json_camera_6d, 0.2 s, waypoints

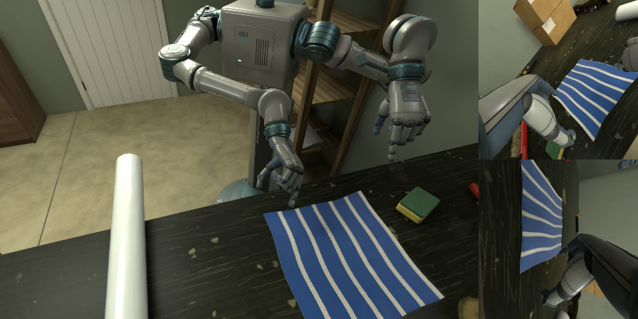R 91 83 644, -42 89 14, 76 44 -48, 50, tips 15 0 122, 15 94 121, 6 36 87, -9 31 79, -18 32 71. L 327 -38 588, 0 73 68, 6 -68 73, 51, tips 15 0 122, 15 -94 121, 6 -37 87, -9 -31 79, -18 -32 71. Camera 1410, 0 -73 -68
{"right": {"position": [0.091, 0.083, 0.644], "rotation": [0.488, 0.098, 0.867, 0.762, 0.436, -0.478], "gripper": 0.050, "thumb": [0.015, 0.000, 0.122], "index": [0.015, 0.094, 0.121], "middle": [0.006, 0.036, 0.087], "ring": [-0.009, 0.031, 0.079], "little": [-0.018, 0.032, 0.071]}, "left": {"position": [0.327, -0.038, 0.588], "rotation": [-0.998, -0.041, 0.046, 0.061, -0.679, 0.732], "gripper": 0.051, "thumb": [0.015, 0.000, 0.122], "index": [0.015, -0.094, 0.121], "middle": [0.006, -0.037, 0.087], "ring": [-0.009, -0.031, 0.079], "little": [-0.018, -0.032, 0.071]}}

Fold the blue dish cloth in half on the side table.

{"right": {"position": [0.093, 0.091, 0.644], "rotation": [0.488, 0.098, 0.868, 0.763, 0.436, -0.478], "gripper": 0.036, "thumb": [0.015, 0.012, 0.122], "index": [0.015, 0.082, 0.123], "middle": [0.006, 0.037, 0.087], "ring": [-0.009, 0.031, 0.078], "little": [-0.018, 0.033, 0.070]}, "left": {"position": [0.332, -0.009, 0.617], "rotation": [-0.989, -0.100, 0.109, 0.148, -0.672, 0.725], "gripper": 0.036, "thumb": [0.015, -0.012, 0.122], "index": [0.015, -0.082, 0.123], "middle": [0.007, -0.037, 0.087], "ring": [-0.009, -0.031, 0.078], "little": [-0.018, -0.033, 0.072]}}
